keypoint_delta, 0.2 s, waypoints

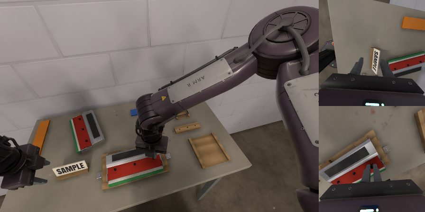R -26 550 256, 0 100 0, 98 0 -18, 8. L -396 504 172, -4 99 15, -28 -16 95, 50. Base. Camera 628, 0 72 70, 100 0 0

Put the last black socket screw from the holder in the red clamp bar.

R501503500507500499492500501 L500500500 B500500500
